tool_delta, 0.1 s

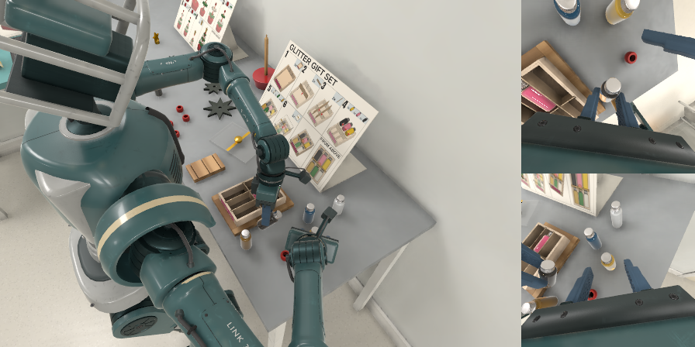R 135 774 423, 21 75 62, 95 0 -32, 56. L 17 783 489, -6 96 -28, -22 -29 -93, 29. Base. Camera 868, 0 78 63, 100 0 0

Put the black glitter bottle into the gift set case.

R500500500 L496488492500489487494 B500500500
